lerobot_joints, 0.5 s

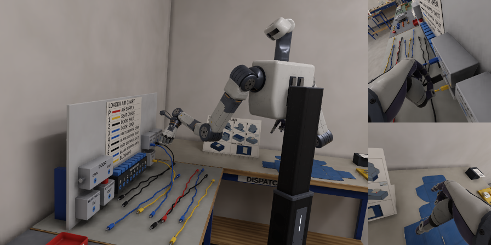R joints -16 23 18 130 -5 -93 83, 391 -460 228, 36 4 -93, 10 -99 0, 72, tips 15 -12 123, 15 105 124, 6 43 74, -10 40 66, -22 39 60. L joints 28 4 -1 73 -37 -113 130, 543 373 149, 23 23 -95, 72 -70 0, 0, tips 17 -36 106, 19 -50 108, 6 -46 62, -10 -44 56, -22 -42 51. Torso joints 936. Base. Camera -927 1199 574, 82 -55 -16, -54 -84 7
{"right_j1.pos": -15.6, "right_j2.pos": 23.1, "right_j3.pos": 18.5, "right_j4.pos": 129.7, "right_j5.pos": -5.3, "right_j6.pos": -93.1, "right_j7.pos": 83.1, "right_grip.pos": 75, "right_thumb_x.pos": 15.1, "right_thumb_y.pos": -12.3, "right_thumb_z.pos": 123.0, "right_index_x.pos": 15.0, "right_index_y.pos": 105.5, "right_index_z.pos": 123.6, "right_middle_x.pos": 6.1, "right_middle_y.pos": 43.3, "right_middle_z.pos": 74.4, "right_ring_x.pos": -9.8, "right_ring_y.pos": 39.9, "right_ring_z.pos": 66.3, "right_little_x.pos": -21.6, "right_little_y.pos": 38.8, "right_little_z.pos": 60.0, "left_j1.pos": 27.9, "left_j2.pos": 3.6, "left_j3.pos": -1.5, "left_j4.pos": 73.3, "left_j5.pos": -37.2, "left_j6.pos": -113.4, "left_j7.pos": 130.0, "left_grip.pos": 0, "left_thumb_x.pos": 17.5, "left_thumb_y.pos": -36.2, "left_thumb_z.pos": 106.1, "left_index_x.pos": 19.3, "left_index_y.pos": -49.6, "left_index_z.pos": 108.1, "left_middle_x.pos": 6.4, "left_middle_y.pos": -45.6, "left_middle_z.pos": 62.0, "left_ring_x.pos": -10.2, "left_ring_y.pos": -43.5, "left_ring_z.pos": 55.8, "left_little_x.pos": -22.0, "left_little_y.pos": -41.8, "left_little_z.pos": 50.6, "t1.pos": 936.3, "forward.pos": 0.0, "left.pos": 0.0, "turn_left.pos": 0.0}

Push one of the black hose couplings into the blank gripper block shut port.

{"right_j1.pos": -15.5, "right_j2.pos": 23.1, "right_j3.pos": 18.4, "right_j4.pos": 129.7, "right_j5.pos": -5.4, "right_j6.pos": -93.2, "right_j7.pos": 83.1, "right_grip.pos": 75, "right_thumb_x.pos": 14.9, "right_thumb_y.pos": -11.9, "right_thumb_z.pos": 123.1, "right_index_x.pos": 14.8, "right_index_y.pos": 105.7, "right_index_z.pos": 124.1, "right_middle_x.pos": 6.1, "right_middle_y.pos": 43.3, "right_middle_z.pos": 74.2, "right_ring_x.pos": -9.7, "right_ring_y.pos": 40.2, "right_ring_z.pos": 66.1, "right_little_x.pos": -21.5, "right_little_y.pos": 38.7, "right_little_z.pos": 59.6, "left_j1.pos": 28.3, "left_j2.pos": 3.8, "left_j3.pos": -1.3, "left_j4.pos": 73.2, "left_j5.pos": -37.1, "left_j6.pos": -113.4, "left_j7.pos": 129.7, "left_grip.pos": 1, "left_thumb_x.pos": 20.4, "left_thumb_y.pos": -57.4, "left_thumb_z.pos": 92.2, "left_index_x.pos": 24.4, "left_index_y.pos": -29.7, "left_index_z.pos": 91.2, "left_middle_x.pos": 6.4, "left_middle_y.pos": -45.7, "left_middle_z.pos": 62.1, "left_ring_x.pos": -9.9, "left_ring_y.pos": -43.9, "left_ring_z.pos": 55.3, "left_little_x.pos": -22.2, "left_little_y.pos": -41.6, "left_little_z.pos": 50.6, "t1.pos": 936.3, "forward.pos": -0.1, "left.pos": 0.1, "turn_left.pos": 0.0}
